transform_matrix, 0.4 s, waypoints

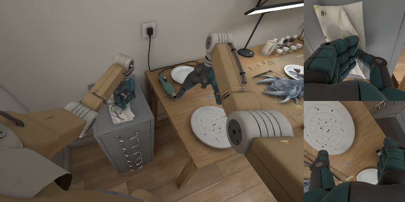R 639 25 164, 0 0 -100, 0 100 0, 156, tips 0 -96 181, 43 93 184, 14 93 184, -14 93 184, -43 93 184. L 542 429 24, -10 13 -99, 64 -75 -16, 0, tips 0 13 181, 43 -5 184, 14 -5 184, -14 -5 184, -43 -5 184. Camera 97 37 678, 60 27 -76, 42 -91 0
right matrix: -1.000 0.002 -0.003 0.639 0.002 1.000 -0.002 0.025 0.003 -0.002 -1.000 0.164; gripper: 0.156; thumb: 0.000 -0.096 0.181; index: 0.043 0.093 0.184; middle: 0.014 0.093 0.184; ring: -0.014 0.093 0.184; little: -0.043 0.093 0.184
left matrix: 0.759 0.643 -0.105 0.542 0.651 -0.748 0.125 0.429 0.002 -0.163 -0.987 0.024; gripper: 0.000; thumb: 0.000 0.013 0.181; index: 0.043 -0.005 0.184; middle: 0.014 -0.005 0.184; ring: -0.014 -0.005 0.184; little: -0.043 -0.005 0.184

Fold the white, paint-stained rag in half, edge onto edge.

right matrix: -1.000 0.002 -0.003 0.639 0.002 1.000 -0.003 0.025 0.003 -0.003 -1.000 0.164
left matrix: 0.867 0.493 -0.070 0.539 0.498 -0.860 0.111 0.430 -0.006 -0.131 -0.991 0.023; thumb: 0.000 -0.012 0.168; index: 0.043 0.005 0.179; middle: 0.014 0.005 0.179; ring: -0.014 0.005 0.179; little: -0.043 0.005 0.178
